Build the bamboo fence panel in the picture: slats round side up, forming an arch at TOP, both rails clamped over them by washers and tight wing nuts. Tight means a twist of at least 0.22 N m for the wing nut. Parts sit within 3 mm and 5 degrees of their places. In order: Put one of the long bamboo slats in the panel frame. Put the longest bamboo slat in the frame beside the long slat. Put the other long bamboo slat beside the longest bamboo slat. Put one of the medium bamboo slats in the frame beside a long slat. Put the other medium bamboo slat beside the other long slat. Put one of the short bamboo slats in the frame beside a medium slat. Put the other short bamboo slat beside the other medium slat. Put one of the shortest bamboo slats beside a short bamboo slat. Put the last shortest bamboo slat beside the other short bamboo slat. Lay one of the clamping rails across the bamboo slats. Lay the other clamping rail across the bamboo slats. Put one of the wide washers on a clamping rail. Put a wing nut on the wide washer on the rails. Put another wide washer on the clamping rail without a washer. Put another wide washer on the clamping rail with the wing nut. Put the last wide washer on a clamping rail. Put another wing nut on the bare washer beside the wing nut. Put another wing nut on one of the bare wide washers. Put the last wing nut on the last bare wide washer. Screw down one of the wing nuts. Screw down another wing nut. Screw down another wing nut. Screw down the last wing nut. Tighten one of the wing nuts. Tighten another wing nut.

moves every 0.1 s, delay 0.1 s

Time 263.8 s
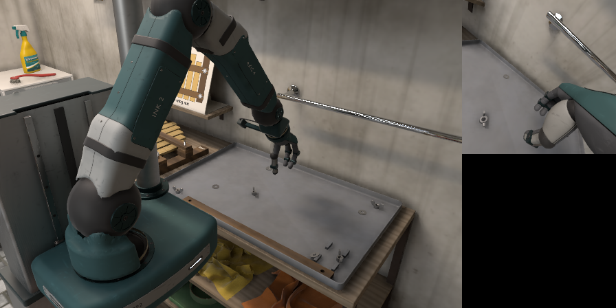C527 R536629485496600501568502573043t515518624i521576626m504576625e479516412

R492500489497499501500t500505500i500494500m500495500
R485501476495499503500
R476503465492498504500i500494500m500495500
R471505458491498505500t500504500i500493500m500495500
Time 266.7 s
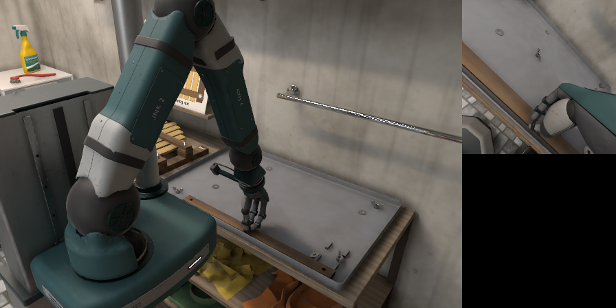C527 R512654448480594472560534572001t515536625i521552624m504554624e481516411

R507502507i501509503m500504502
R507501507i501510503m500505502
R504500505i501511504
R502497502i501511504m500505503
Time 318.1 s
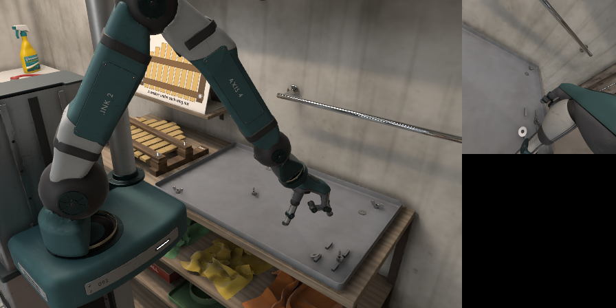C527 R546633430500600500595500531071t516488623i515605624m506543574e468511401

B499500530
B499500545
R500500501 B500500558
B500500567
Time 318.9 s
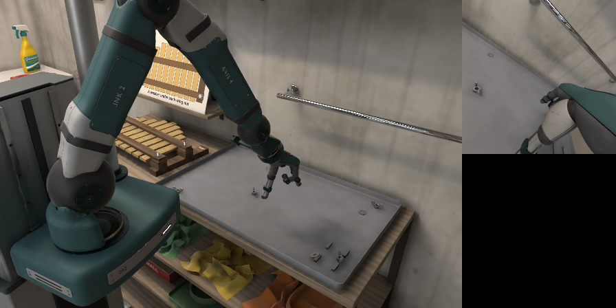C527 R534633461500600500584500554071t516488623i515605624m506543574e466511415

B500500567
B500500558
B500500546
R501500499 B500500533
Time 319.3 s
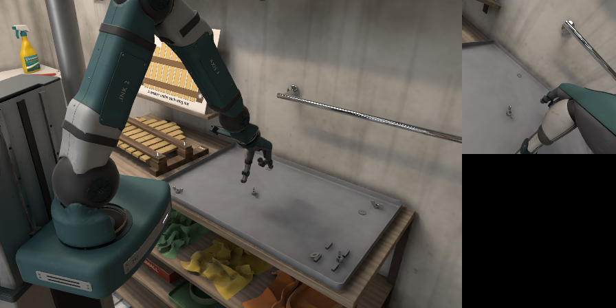C527 R517633485500600500570500571071t516488623i515605624m506543574e462511423

B500500517
hold
R500499499
hold
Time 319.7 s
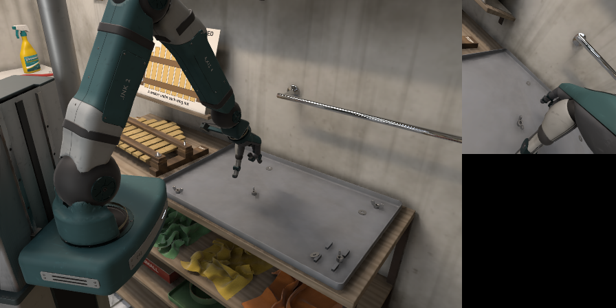C527 R512633491500600500565500576071t516488623i515605624m506543574e460511426

R500500500
hold
hold
hold
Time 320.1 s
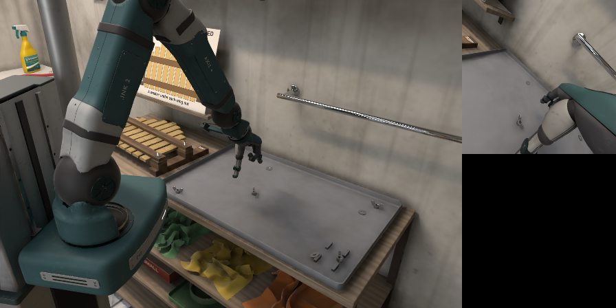C527 R512633491500600500566500576071t516488623i515605624m506543574e460511426

R515500496500503500500t500509501i500494501
R531500493500506500500t500514501i500488501
R548501490500509500500t500514502i500487501
R557502487500511500500t500509501
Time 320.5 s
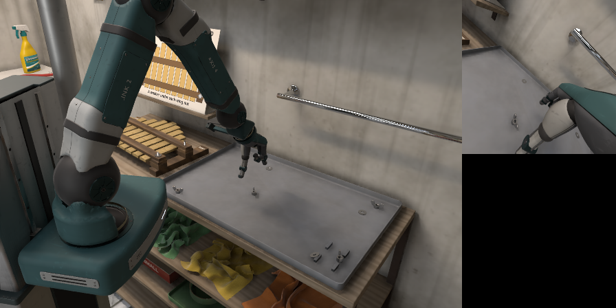C527 R516633490500600500568500574066t515491623i515600625m506543574e463512426

R563503485500511500500i500491499
R564503485500510500500t500501498i500490500
R564504486500510499500t500507499i500489500
R565504486500509499500t500510500i500488500
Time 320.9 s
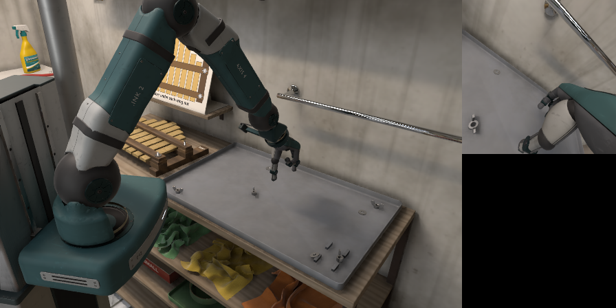C527 R539634486500600500578500563047t516504625i516587625m506543574e474518427

R565505486500508499500t500511500i500488500
R564507487500508499500t500510500i500488500
R563509488500507499500t500509500i500494500
R564510489500507499500t500509500i500496500
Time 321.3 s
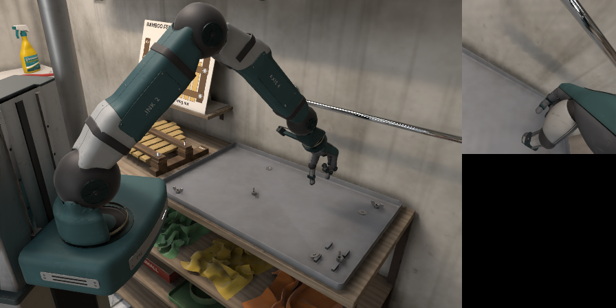C527 R568636481499600500586501552027t516515625i516570626m506543574e487528428

R564512490500506499500
R562515492500506499500t500502499i500494499m500500499
R554518496500504499500t499504500i499499500m500500501
R544520500501503499500t500503499i500497499m500500499
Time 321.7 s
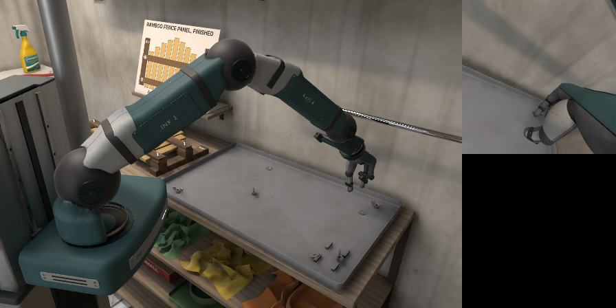C527 R590640478499600499589501545017t516523625i516567626m506543574e501544428

R530519503t500507499i500495499m500500497
R518516504t500502500i500501500m500501500
R508510503m500500501
R503504501
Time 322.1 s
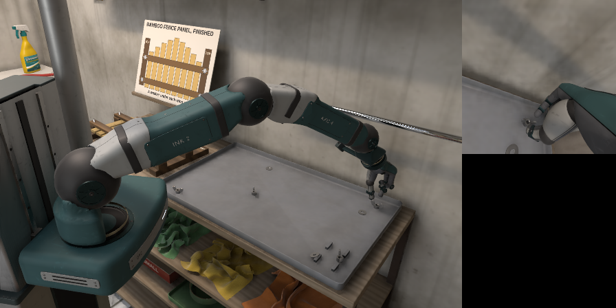C527 R607649479499600500591501541010t516528624i516562625m506544572e508562430

hold
hold
R501506500
R501513501
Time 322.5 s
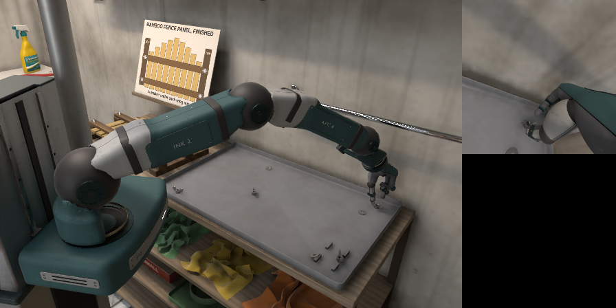C527 R608650479500600500591500541013t515527624i515565625m506544574e509563430

R501516501
R500513500
R500509500
R500506500
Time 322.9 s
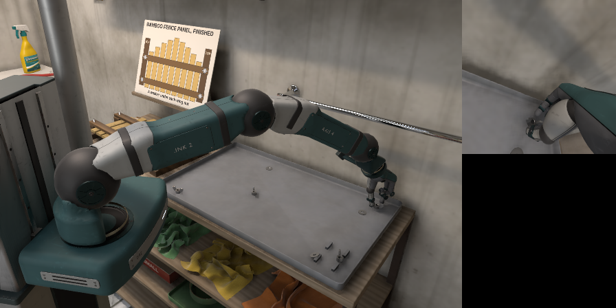C527 R608655479500600500591500541013t515527624i515565625m506544574e510567430

R500504500
hold
R499501499
Rt500505500i500496500
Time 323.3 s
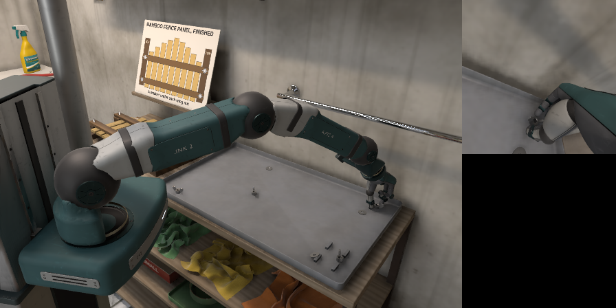C527 R608657479500600500591500541013t515527624i515566625m506544574e510568430

hold
Rt500505500i500495500
Rt500504500i501494500
Rt500504500i501494500
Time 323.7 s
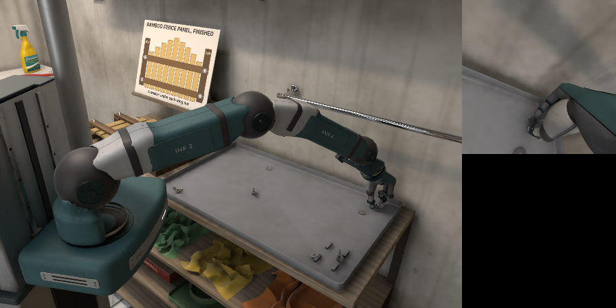C527 R608657479500600500591500541007t515531624i515563626m506544574e510568430

Rt500504500i501494500
Rt500502499i500496499
Rt500506498i501493497m500500498
R500501500t500508497i501491496m500500497
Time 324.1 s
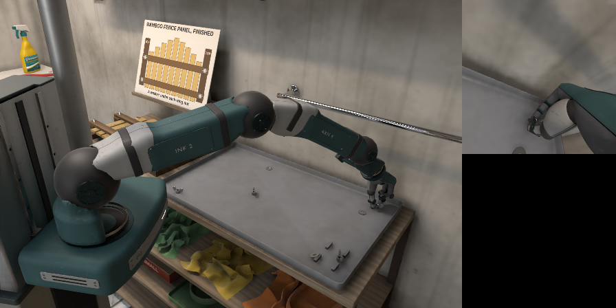C527 R608657479500600500591500541004t515533625i516560627m506544574e510568430

R500499500i501492497m500500497
R500496500t501509498i501492498m500500497
R500492500m500500497
R500488500m500500497
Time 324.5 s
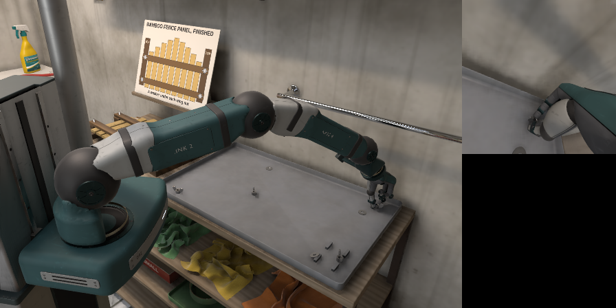C527 R608657479500600500591500541003t515534624i516559625m506544571e510568430

R500485500
R500481500m500500497
R500480499
R500487499
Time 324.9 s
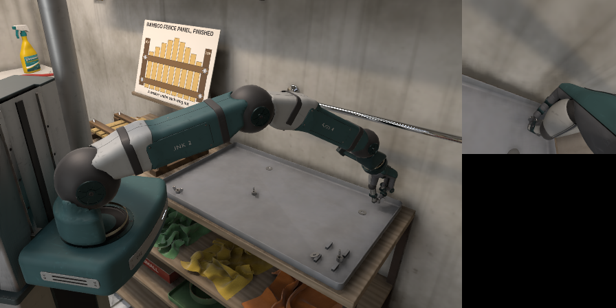C527 R608651479500600500591500541003t515534624i516559626m506544568e509564430

R500495500m500500497
hold
hold
R488491504500498500500m500501498
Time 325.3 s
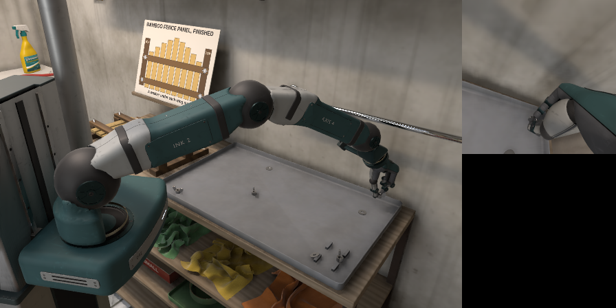C527 R608647479500600500591500541003t515534624i516559626m507544564e509562430

R474483510500496500500
R457479516500495499500
R445484520500493500500
R438487522500492501500
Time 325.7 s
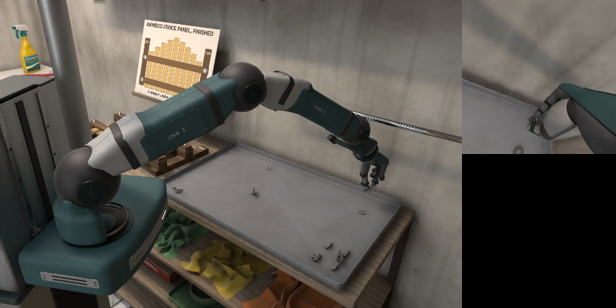C527 R599642483501600500589499545003t515534624i516559626m507545563e503551431

R436490522500492501500
R436492522500492501500
R436493522500491501500
R435494522499490501500
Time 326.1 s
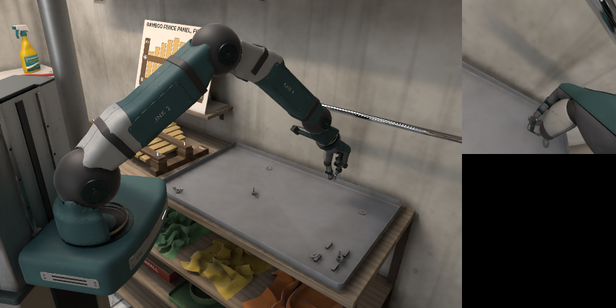C527 R573638491501600500584499555003t515534624i516559626m507545563e490534433

R434495522499490501500
R434495522500490501500
R434495523500489501500
R435496523500489501500
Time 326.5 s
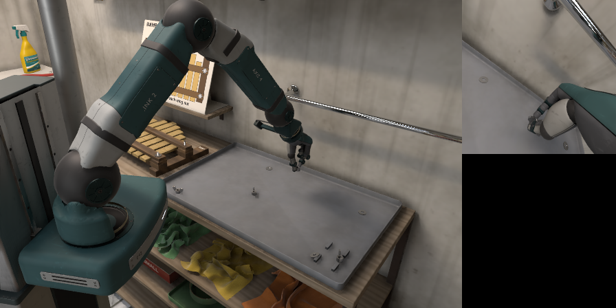C527 R550636498501600500576499565003t515534624i516559626m507545563e478524434

R434497523500488501500
R434497523500487501500
R433497523500487501500
R433498523500487501500
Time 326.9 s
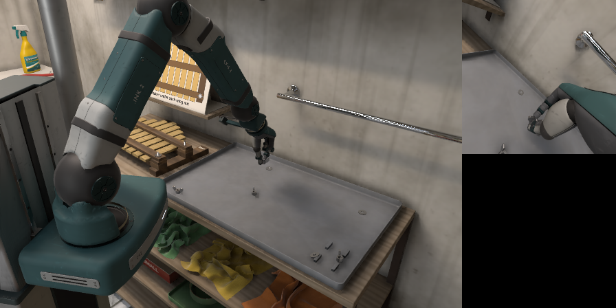C527 R524634506501600500565499576003t515534624i516559626m507545563e466518435

R433498522500486501500
R433498522500486501500
R432498522500486501500
R432498522500485501500
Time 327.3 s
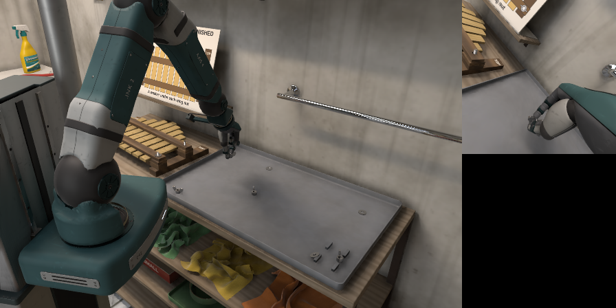C527 R494633515501600500547500588003t515534624i516559626m507545563e456515436

R432499522500485501500
R431499522500485501500
R431499522500485501500
R431499521500485501500
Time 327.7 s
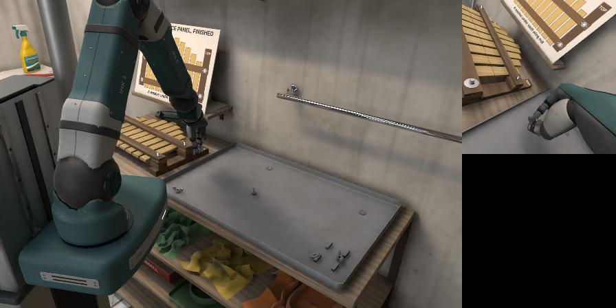C527 R471633522501600500530500595003t515534624i516559626m507545563e447514438

R433499520500486501500
R441499516500488501500
R452500511500490501500
R471505506
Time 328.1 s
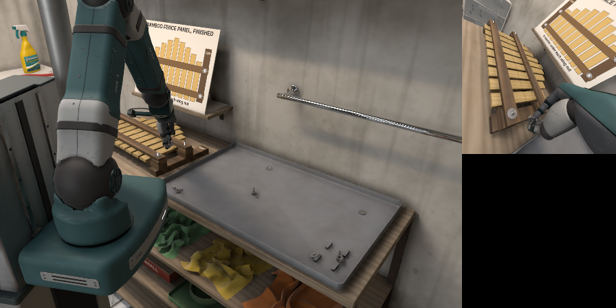C527 R443632530501600499508501600003t515534624i516559626m507545563e438515441

R487510503
R496510501
R498507500
R499503500
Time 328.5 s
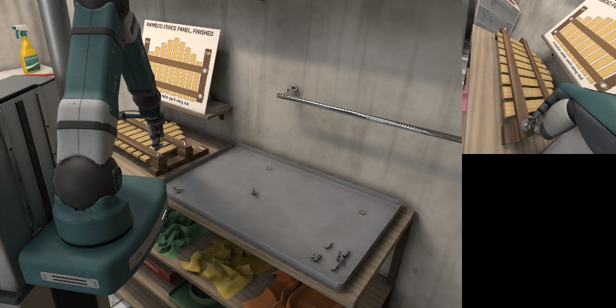C527 R436635531500600499504501600003t515534624i516559626m507545563e436516444

hold
hold
hold
R500501499501500500500
R500502498
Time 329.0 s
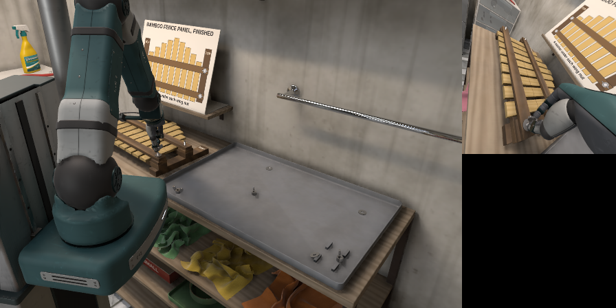C527 R435636531500600499504501600003t515534624i516559626m507545563e436517445

R501502499
R501502500
R500502500
R500502499
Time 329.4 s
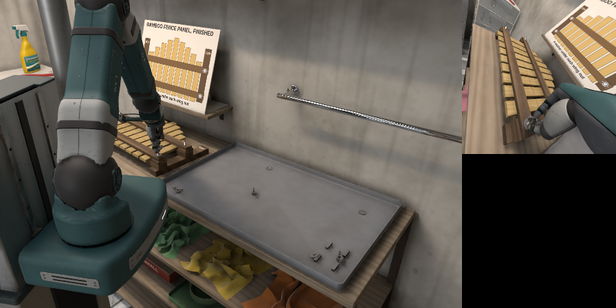C527 R436637531500600500504500600003t515534624i516559626m507545563e436517445

R500502499
R500502500
R500503500
R500503500
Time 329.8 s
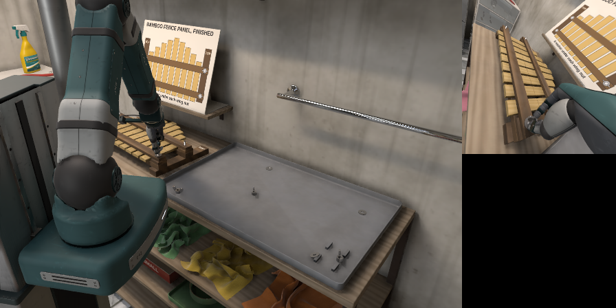C527 R436638531500600500504500600003t515534624i516559626m507545563e436517446

R500503499
R500503500
R500503500
R500502500t500506498i501493498
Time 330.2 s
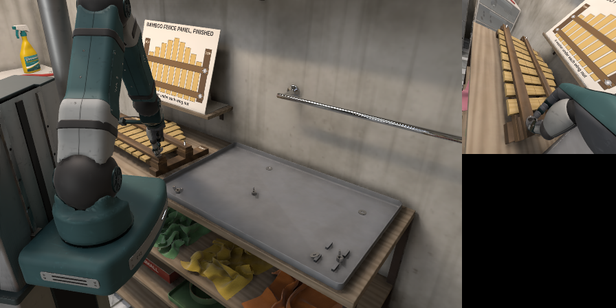C527 R436639531500600500504500600003t515534624i516559626m507545563e436518447

Rt500502499i500498499
R500502500t500499500i500501500
Rt500497500i500504500
Rt500495500i499505500
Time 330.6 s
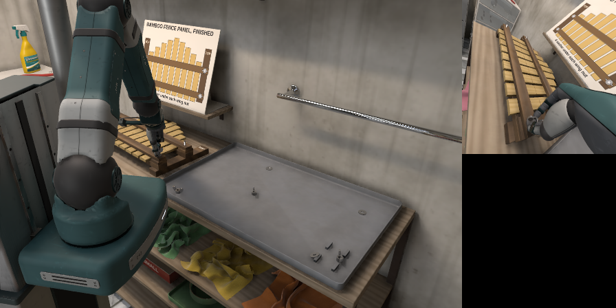C527 R435640531500600500504500600005t515533624i516560626m507545563e436518447

Rt500493500i499507500m500499505
Rt500496500i500505500m500499504
Ri500502500m500499508
Rm500500505
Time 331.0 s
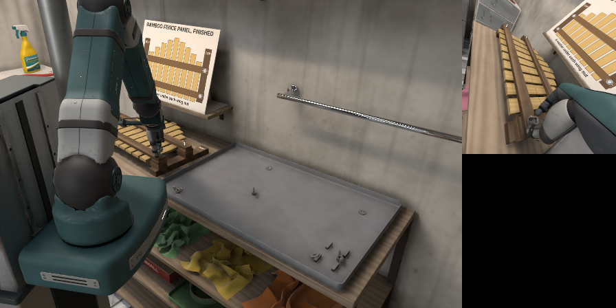C527 R435640531500600500504500600014t515527624i515567626m507544566e436518447

hold
Rm500500502
R500499500m499500502
R500498500
R500496500m500500502
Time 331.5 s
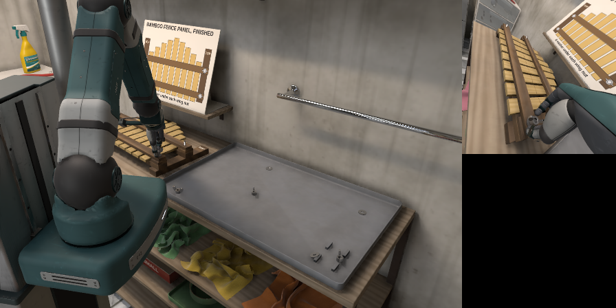C527 R435640531500600500504500600014t515527624i515567626m506544572e436518447

R500494499m500500502
R500488496
R500483493
R500479491
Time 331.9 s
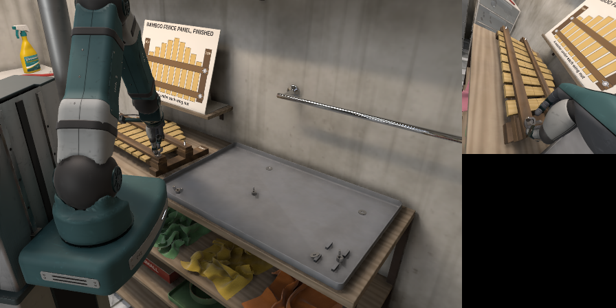C527 R435636530500600500504500600013t515527624i515567626m506544574e436517445

R500478490
R500482491
R500488493
R500494497
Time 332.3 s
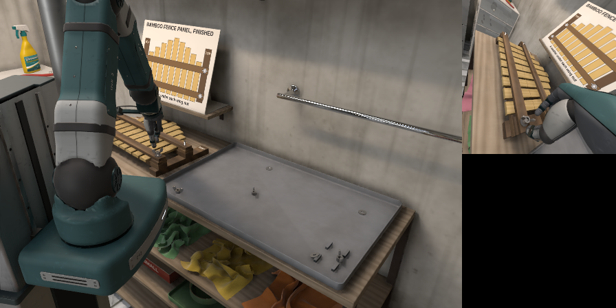C527 R435628526500600501504499600013t515527624i515567626m506544574e436512437

hold
hold
hold
Rt504502500i500503500m500500501
Rt527513497i499523500m499500514
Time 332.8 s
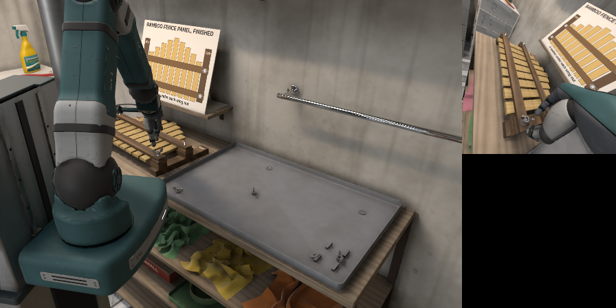C527 R435627526500600500504500600013t515527624i515567626m506544574e436511436

Rt546533485i500550491m498529546
Rt547550469i505562479m497582545
Rt523559457i510550476m499602516
Rt498548462i510526483m500579487
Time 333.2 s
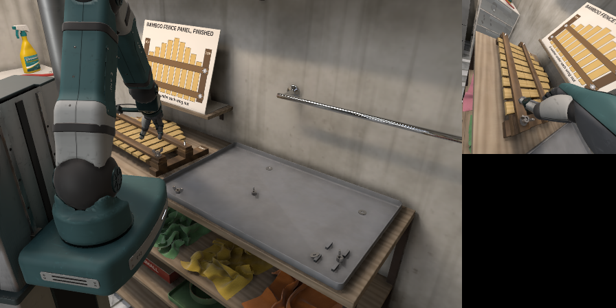C527 R435628526500600500504500600029t567564605i517622614m504592627e436511436

Rt487530476i507510491
Rt494509492i503501498m501507494
Rt495498504i502494506m500476514
Rt492489514i503486512m501420512
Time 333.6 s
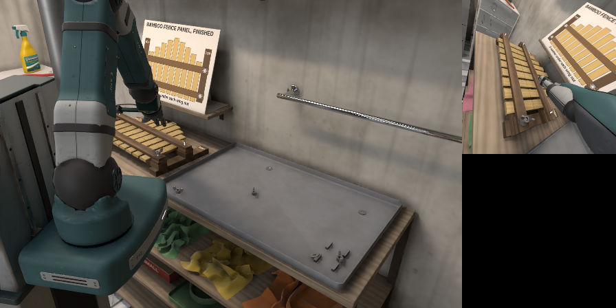C527 R435628526500600500504500600026t561602574i526639602m504647608e436511436

Rt483483517i503475517m501397472
Rt477482514m501422445
Rt480489506i501487507m501469448
Rt490494502i500493503
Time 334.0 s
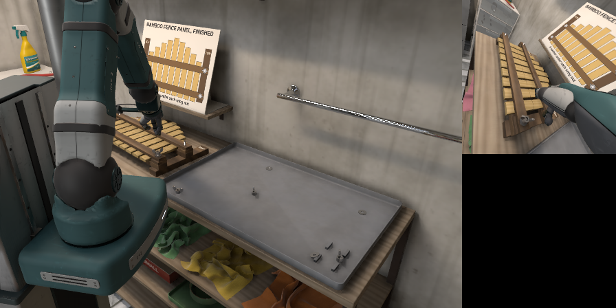C527 R435628526500600500504500600000t540584593i529615619m505540581e436511436

Rt496496500m500500493
Rt500497501m500501494
R508500500500501500500
R522500500500504500500
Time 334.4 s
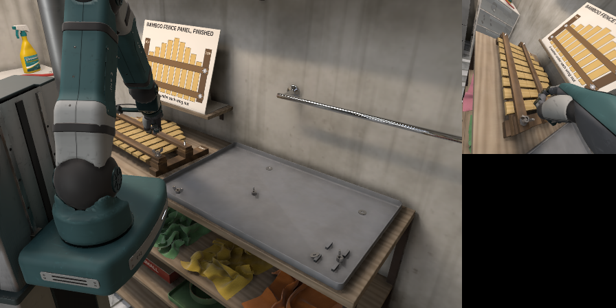C527 R436628526500600500504500600000t533579594i529610621m506540566e436511436

R537500492499508500500t499499500
R548500479499511500500
R554500468498513500500
R555501462498514500500
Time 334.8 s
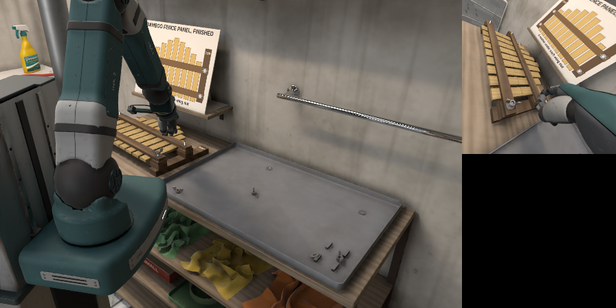C527 R451628521500600499516501599000t533578594i529610621m506541564e439510434

R554502459498515500500
R553503456498515500500
R552502454498515500500
R551502453498516500500
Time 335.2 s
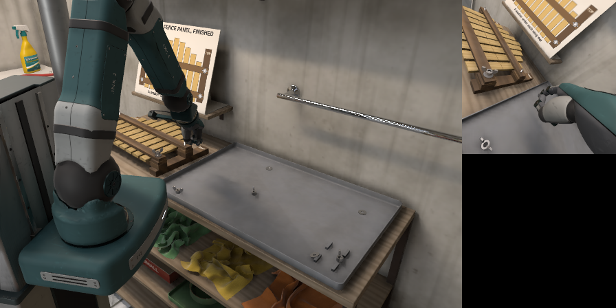C527 R469628507499600497534503594000t533578594i529610621m506541564e445508426

R551503452498516501500
R550504451498517501500
R550505450498517501500
R549505449498517500500
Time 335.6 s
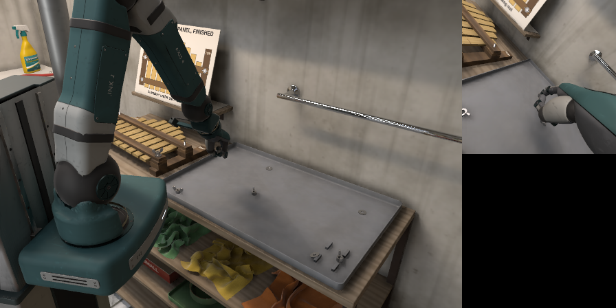C527 R491630486496600496557506582000t533578594i529610621m506541564e449506419

R549505448498518501500
R548506447498518501500
R547507446498518501500
R545508446498518501500
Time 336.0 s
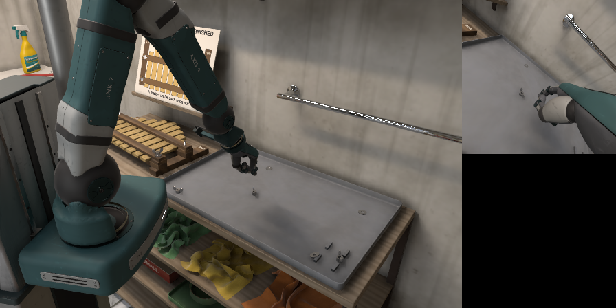C527 R507632469493600495574508567000t533578594i529610621m506541564e454506414

R544509444498518501500
R542511443498518501500
R540513442499517501500
R537515441499517501500
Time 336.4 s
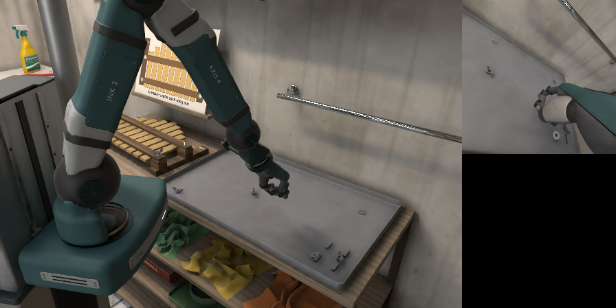C527 R526636446489599496589512543000t533578594i529610621m506541564e462507411

R531518444499515501500
R522520449499513500500
R513520459499510500500
R504518470499507500500
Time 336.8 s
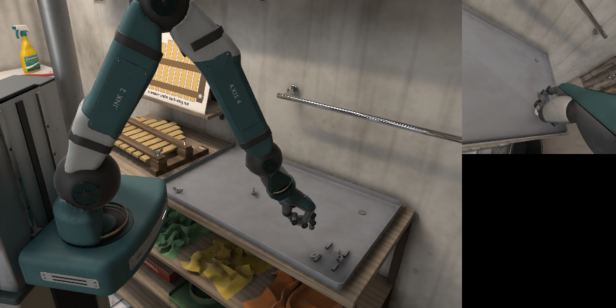C527 R537643426487599497596514524000t533578594i529610621m506541564e472511406

R499513481
hold
R500502496500501500500
hold
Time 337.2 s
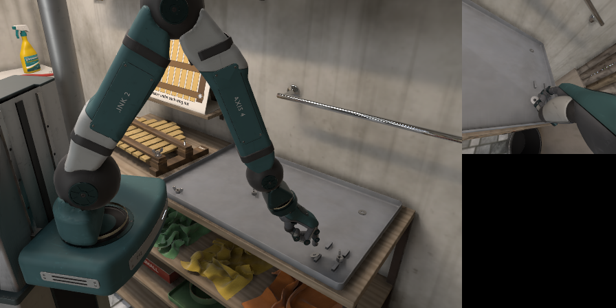C527 R537648420487599497597514519000t533578594i529610621m506541564e477513404

R500500499500500500500
hold
R500501500
R501508500
R501515500
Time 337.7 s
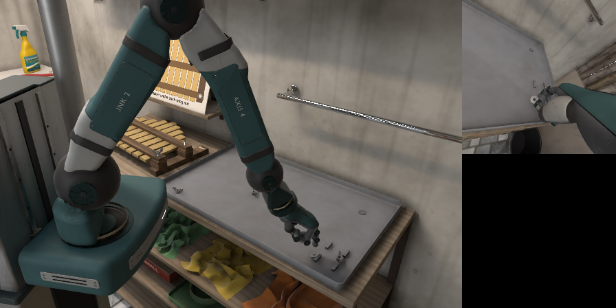C527 R537648420487599497597514519000t533578594i529610621m506541564e477513404

R501516500
R500513500
R499509500
R499506500
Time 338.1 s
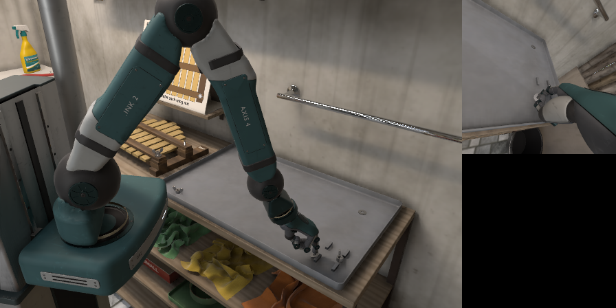C527 R537654420486599497597514519000t533578594i529610621m506541564e482517405

R499506500500499500500
R499506500
R499507500
R499504500
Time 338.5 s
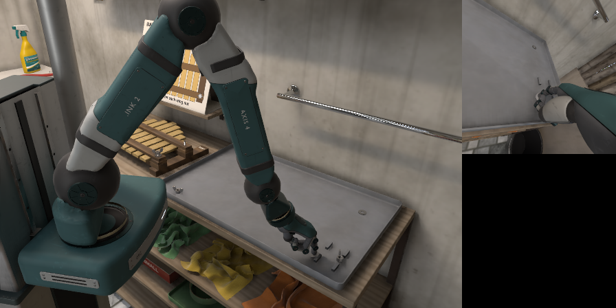C527 R537655420488599497597512520000t533578594i529610621m506541564e484518406

R497504500i499500500
R497504501499499502500
R497504501i500499501
R496503502
